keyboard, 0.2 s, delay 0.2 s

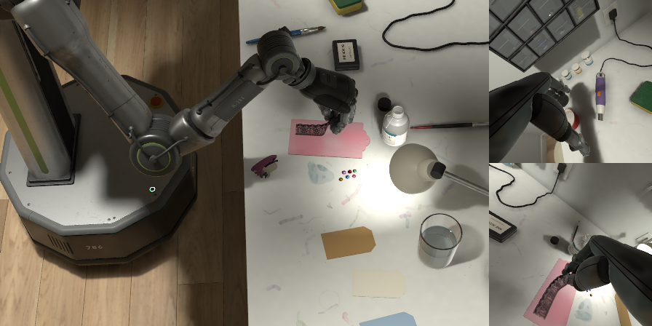R 105 1420 1070, 0 100 0, 100 0 -3, 0, tips 18 47 149, 27 60 150, 5 58 150, -15 57 145, -33 59 130. L 148 1284 1685, 0 100 0, -100 0 -3, 114, tips 18 13 147, 25 -124 148, 5 -125 149, -15 -125 145, -33 -123 122. Camera 1488, -5 83 56, 100 6 0

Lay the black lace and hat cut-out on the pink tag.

R> d6 f14 s1
